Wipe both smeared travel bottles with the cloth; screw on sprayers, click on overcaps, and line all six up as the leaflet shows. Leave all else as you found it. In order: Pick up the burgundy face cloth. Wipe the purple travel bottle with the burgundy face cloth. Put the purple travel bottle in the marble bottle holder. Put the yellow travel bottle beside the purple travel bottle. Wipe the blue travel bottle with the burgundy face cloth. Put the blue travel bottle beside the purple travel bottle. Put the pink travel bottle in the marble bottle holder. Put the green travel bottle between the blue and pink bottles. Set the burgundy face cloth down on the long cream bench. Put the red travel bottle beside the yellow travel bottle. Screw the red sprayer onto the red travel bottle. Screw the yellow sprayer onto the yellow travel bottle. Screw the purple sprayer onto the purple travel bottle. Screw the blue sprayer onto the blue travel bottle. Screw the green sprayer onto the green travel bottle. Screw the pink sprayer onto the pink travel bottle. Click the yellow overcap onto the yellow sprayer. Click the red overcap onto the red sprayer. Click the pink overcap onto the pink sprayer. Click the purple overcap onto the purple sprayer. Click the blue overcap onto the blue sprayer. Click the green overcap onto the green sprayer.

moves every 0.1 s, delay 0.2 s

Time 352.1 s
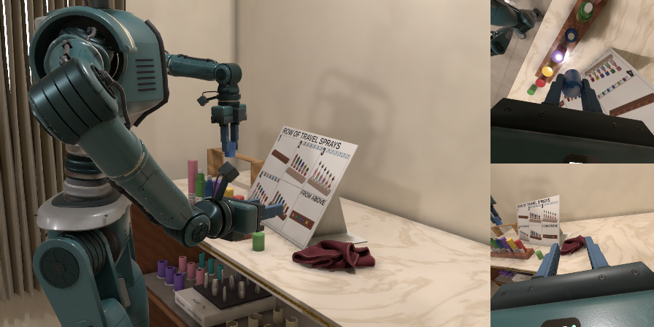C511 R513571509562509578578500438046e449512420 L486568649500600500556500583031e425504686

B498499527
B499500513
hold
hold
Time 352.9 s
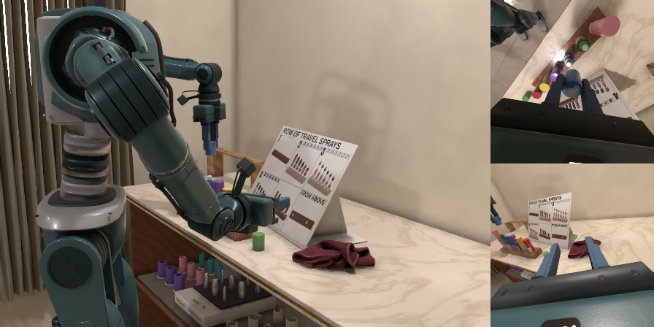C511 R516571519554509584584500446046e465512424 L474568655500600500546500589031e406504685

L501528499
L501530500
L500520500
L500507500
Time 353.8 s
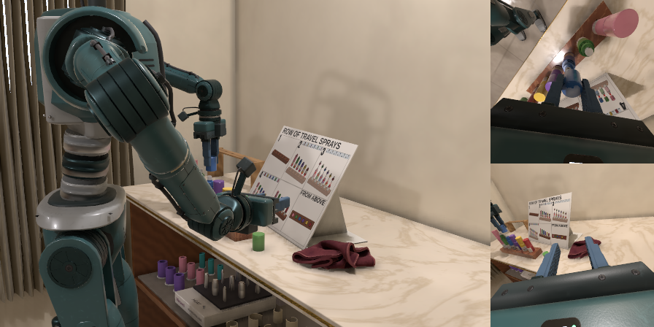C511 R516571519553509584584500446046e465512424 L474580655500600500546500589031e409503685

L499521498
L500518500
L500514500
L500509500
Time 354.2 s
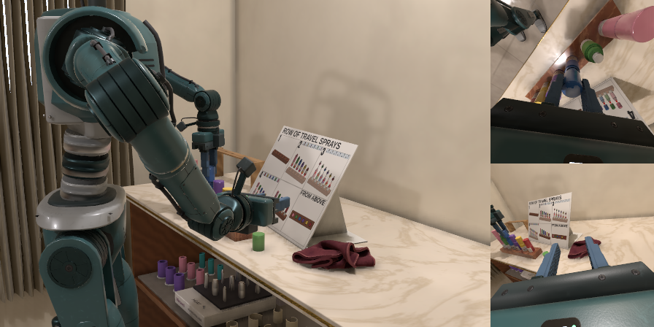C511 R516571519553509584584500446046e465512424 L473589653500600501546500589031e413503686

L500508500
L500507500
L500509500
L500509501499500500500
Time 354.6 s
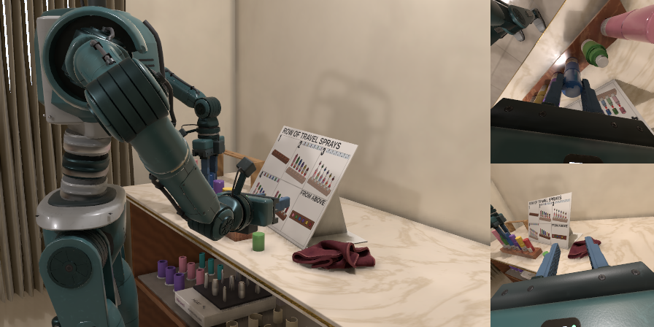C511 R516571519553509584584500446046e465512424 L473593653500600501547499589031e415503686

L499508501
L499505501
L499500501
L499495500
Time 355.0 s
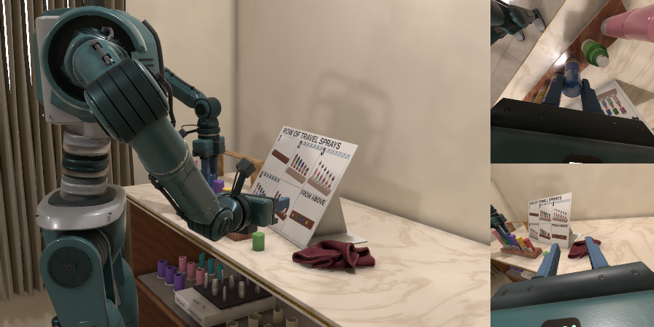C511 R516571518553509584584500446046e465512424 L473593653500600500547500588031e415503686

L499491500
L500492500
hold
hold
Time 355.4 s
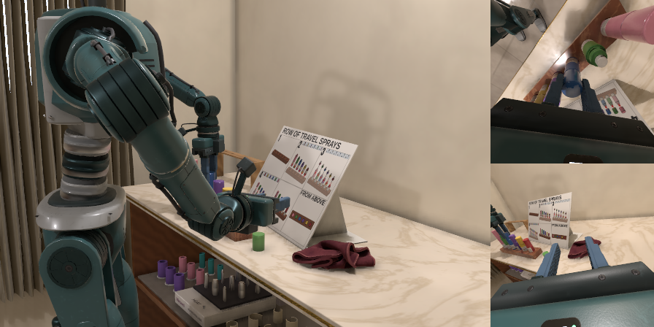C511 R516571519553509584584500446046e465512424 L473591653500600500547500589031e414503686

hold
hold
hold
L501500499
hold
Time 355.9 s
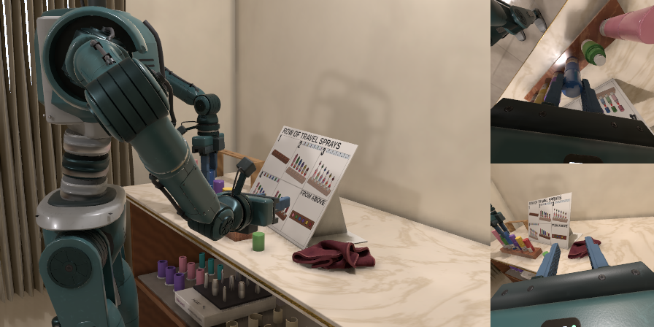C511 R516571519554509584584500446046e465512424 L473591653500600500547500589031e413503686

hold
hold
L500505500
L500509500500500500515
L500508500500500500511
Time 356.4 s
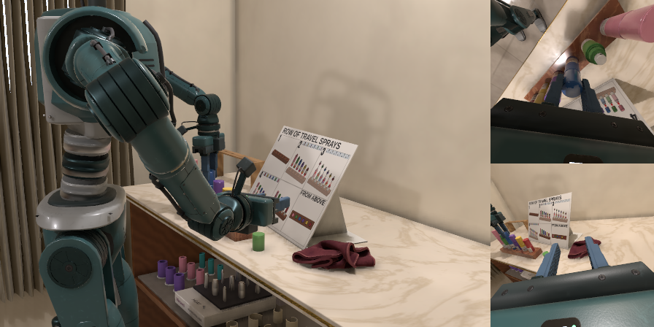C511 R516571519553509584584500446046e465512424 L473591653500600500547500589031e414503686

hold
hold
hold
hold
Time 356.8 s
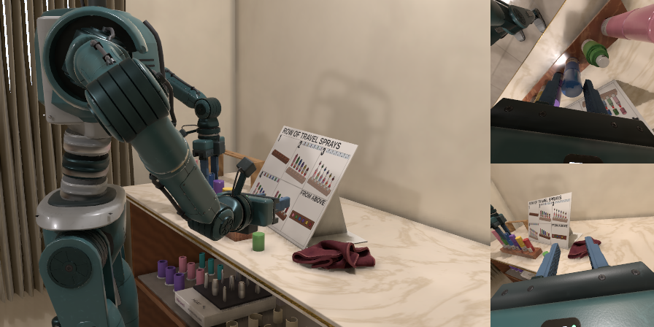C511 R516571519553509584584500446046e465512424 L473593653500600500547500589042e415503686

hold
hold
L502481497
L505464491500500500510
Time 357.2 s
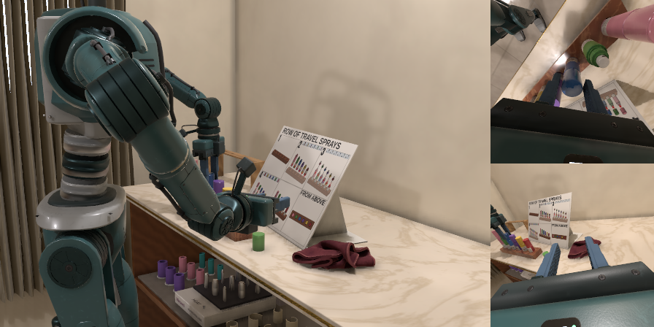C511 R516571519553509584584500446046e465512424 L473593653500600500547500589042e415503686

L513461474
L522473457
L530492446
L532510442e583499488
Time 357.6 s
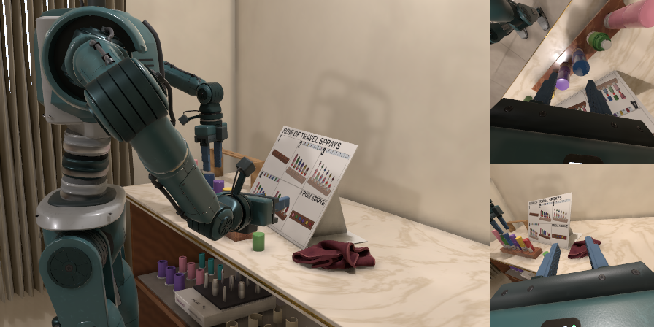C511 R515571519553509584584500446046e465512424 L477580645501600500546500589052e415503686

L532519440499500501500e585503478
L532521440e579508469
L532522439e572513462
L532523440e563516456
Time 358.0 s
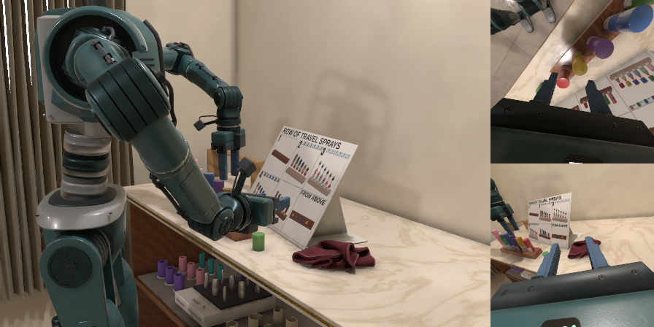C511 R516571519554509584584500446046e465512424 L490584622499600501547500589052e448502682

L531528444e554520453
L528533449499501500500
L520537465
L512536481
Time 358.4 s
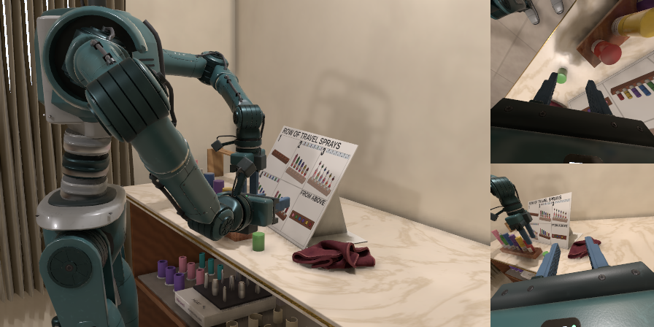C511 R516571519554509584584500446046e465512424 L503595597499600501547500588052e475509664

L505524493
L502509499
hold
hold
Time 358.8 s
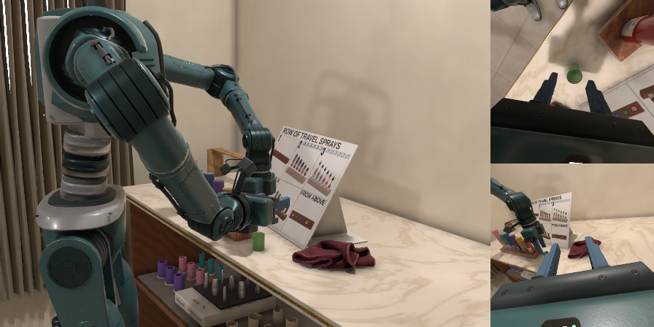C511 R516571519553509584584500446046e465512424 L508607589499600500547500588052e483518652

hold
hold
L502516501
L504531502
L502535502e501517490
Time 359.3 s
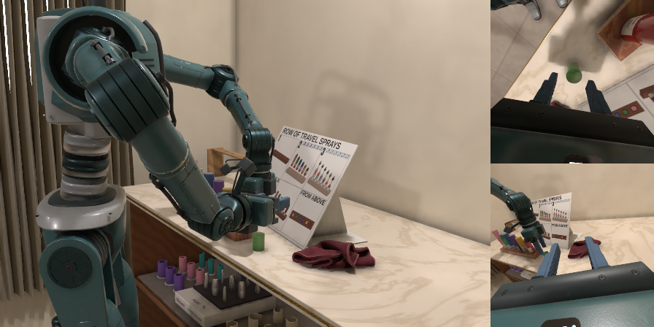C511 R516571519553509584584500446046e465512424 L508607590500600500547500588052e483518652

L502526501
L500514499
hold
L501500500
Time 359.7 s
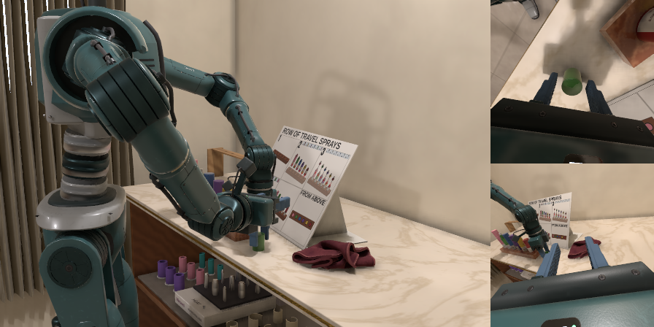C511 R516571519553509584584500446046e465512424 L509619590499600500548500588052e483524649

L501499501500500499460
L501499500500500499460
L500500500500500500460
L500500500500500500461
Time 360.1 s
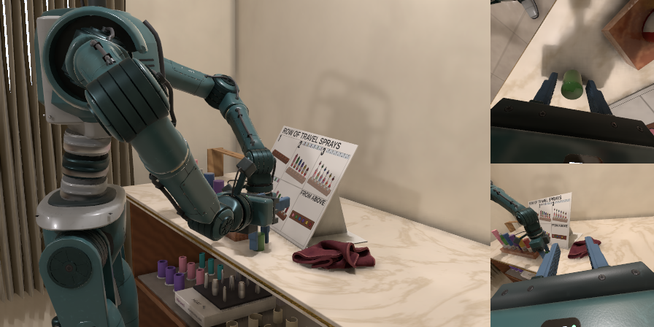C511 R516571519553509584584500446046e465512424 L509620590500600500548500588048e483525649

hold
hold
hold
hold
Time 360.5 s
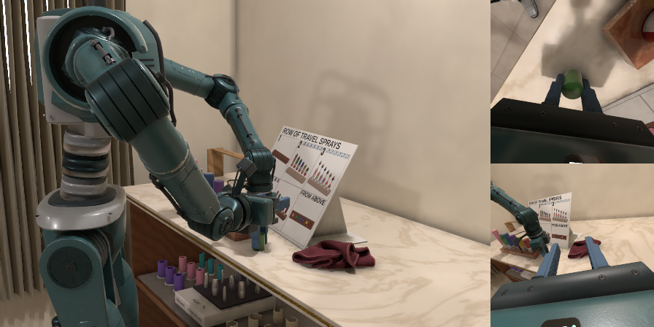C511 R516571519553509584584500446046e465512424 L509620590500600500548500588031e483525649

L499481502
L497460505
L492445514e492465526
L486442524
L480445537
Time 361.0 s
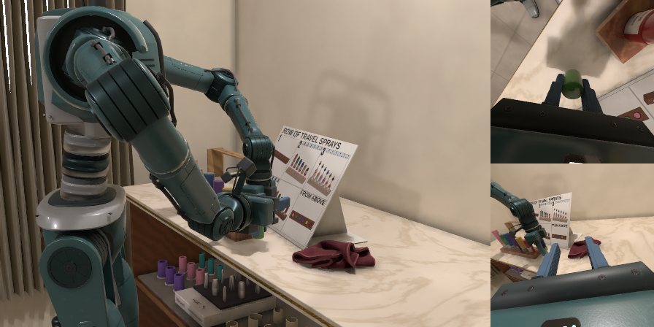C511 R516571519553509584584500446046e465512424 L508610592501600500548500588031e482521652

L475454546
L471465554
L468474559
L466483562501500501500
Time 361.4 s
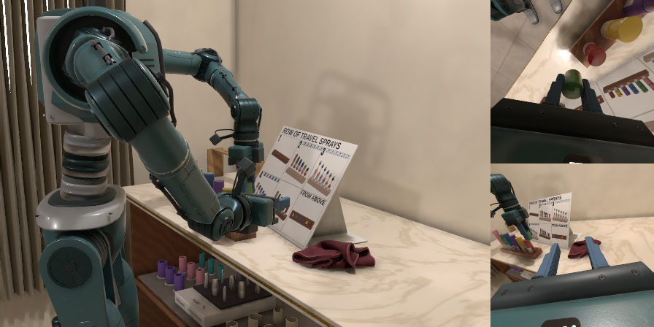C511 R516571519553509584584500446046e465512424 L500588608501600499547500588031e471507668

L466488562
L466490564501500500500
L466491564
L466493564501500500500
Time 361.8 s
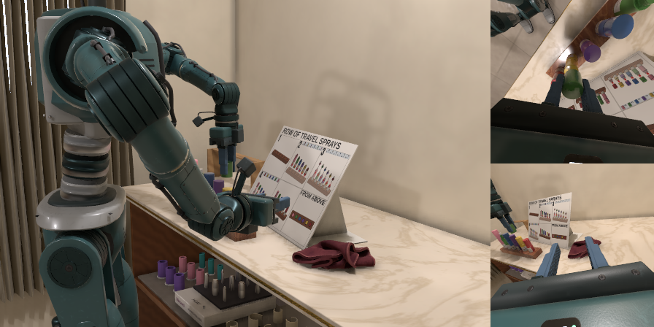C511 R516571519553509584584500446046e465512424 L486581633500600499547500588031e440502684

L467496561e427505491
L472502553
L479507539
L488507522
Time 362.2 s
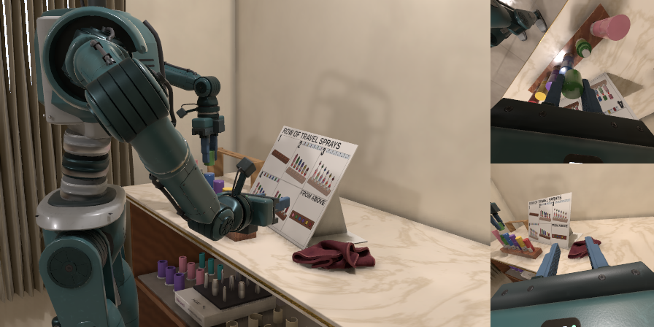C511 R516571519553509584584500446046e465512424 L471578658501600499547500588031e406503685

L496503508501500500500
hold
hold
hold
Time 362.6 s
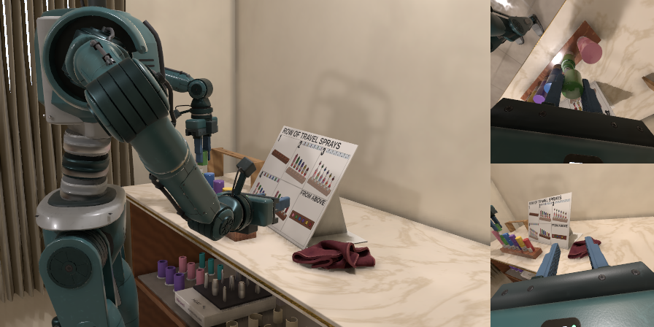C511 R516571519553509584584500446046e465512424 L467580666500600500547500588031e397504682

L497508496
L495515493
L496520494
L499522497
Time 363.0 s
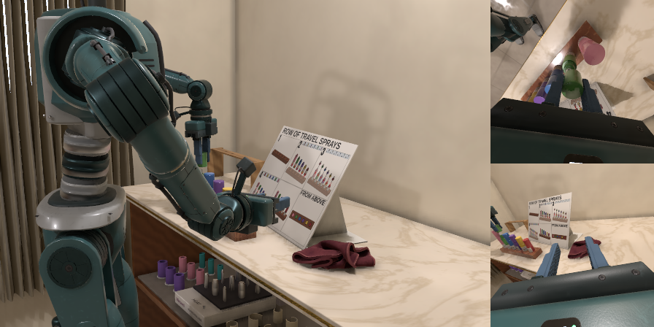C511 R516571519553509584584500446046e465512424 L466582665500600500547500588031e397504682

L500519500
L500514500
L500510500
L500509500
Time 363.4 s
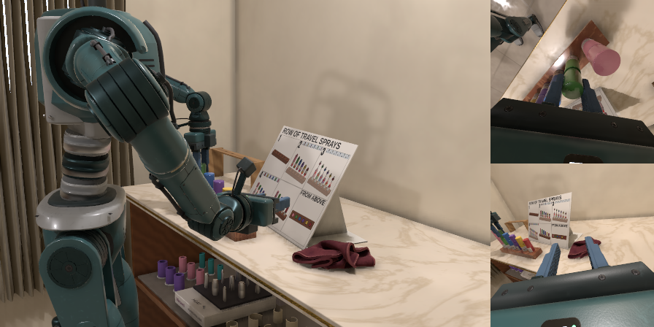C511 R516571519553509584584500446046e465512424 L466590664500600500548500588031e400503683

L500508500
L500509501
L500510501
L499509501
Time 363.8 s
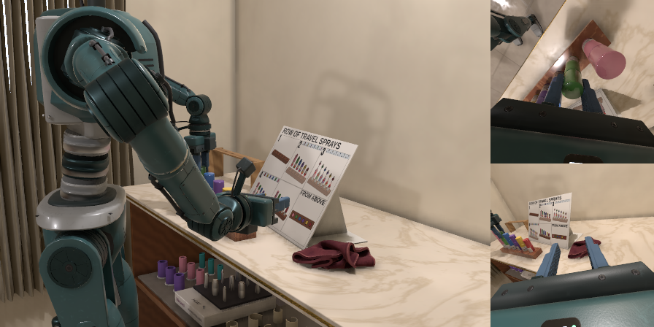C511 R516571518553509584584500446046e465512424 L466592664500600501548500588031e402503684

L499505501
L499501501
L500496501
L500492501
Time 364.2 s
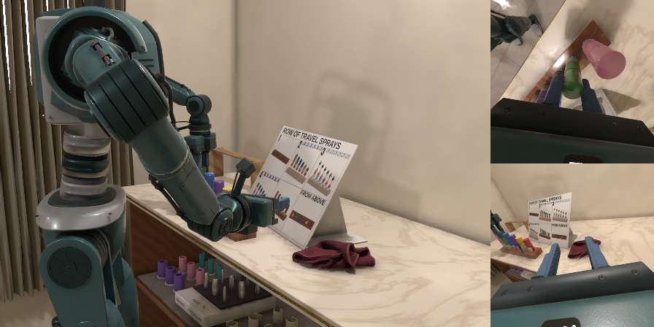C511 R516571519553509584584500446046e465512424 L466592664500600500548500588031e402503684

L500492500
hold
hold
hold
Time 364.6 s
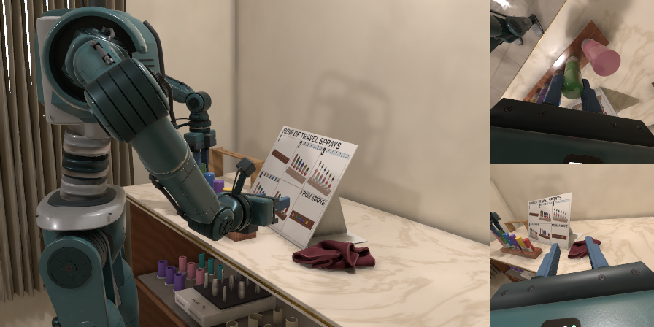C511 R516571519553509584584500446046e465512424 L466590664500600500548500588031e400503683

L500505500
L500509500500500500515
L500507500500500500511
hold
hold
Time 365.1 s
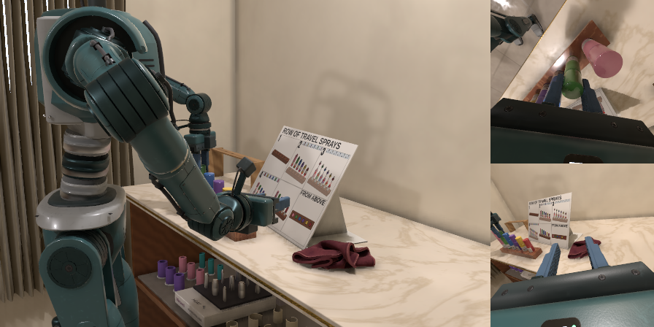C511 R516571519554509584584500446046e465512424 L466591664500600500547500588033e401503684

hold
hold
L500486500e491503497
L500470499e484504495
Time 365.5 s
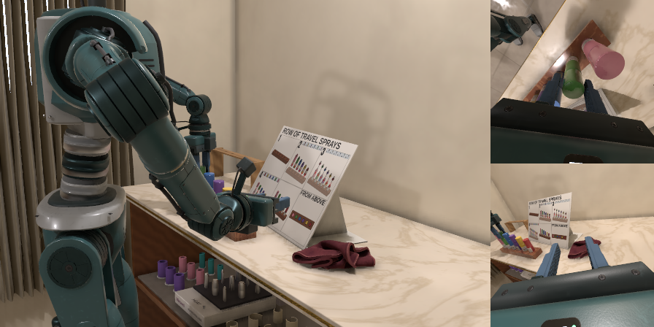C511 R516571519553509584584500446046e465512424 L466592664500600500548500588042e401503684

L502456496e484504495
L505450490e493503497
L512454479
L518462469
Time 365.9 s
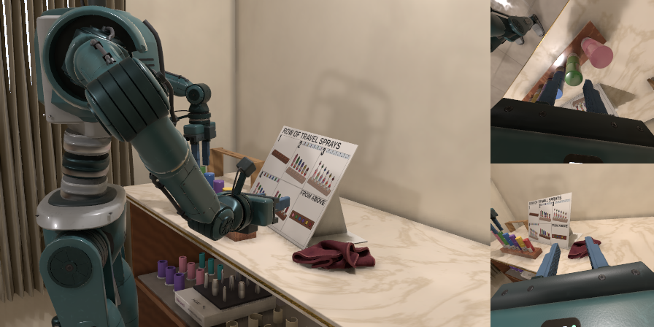C511 R516571519553509584584500446046e465512424 L466581663501600500547500588042e396504682

L519473468
L515481473
L508490485
hold
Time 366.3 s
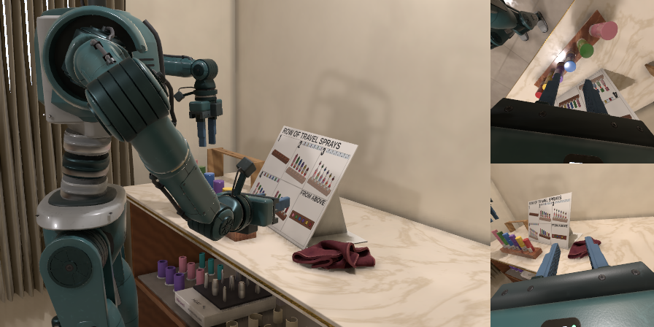C511 R516571519554509584584500446046e465512424 L473565653500600501547499588042e404503684

L501500499
hold
hold
hold
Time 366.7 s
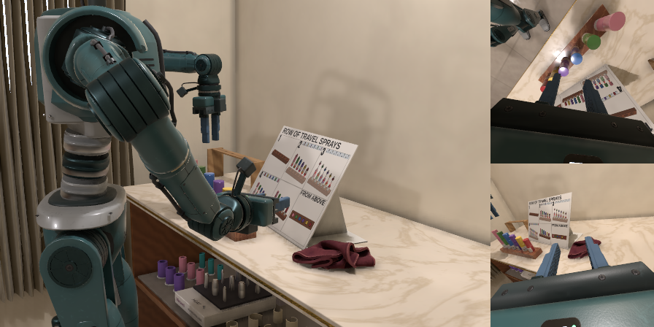C511 R516571519553509584584500446046e465512424 L475562649500600500547499588042e409502685

hold
hold
hold
hold
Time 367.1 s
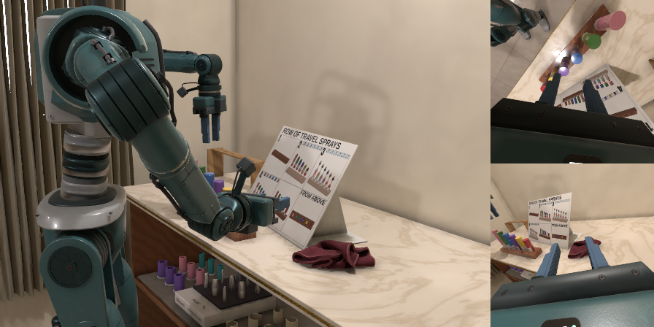C511 R516571519553509584584500446046e465512424 L475562649500600500547500588042e409502685

hold
hold
hold
hold
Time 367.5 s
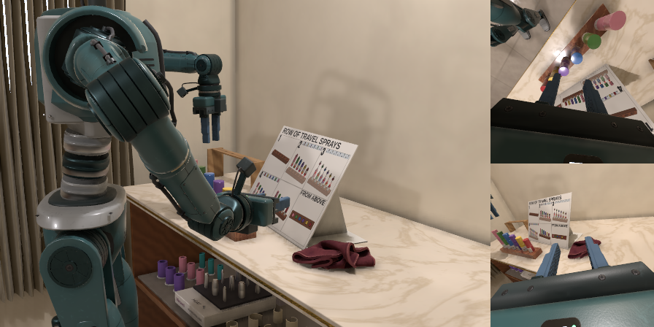C511 R516571519553509584584500446046e465512424 L475562649500600500547500588042e409502685

done
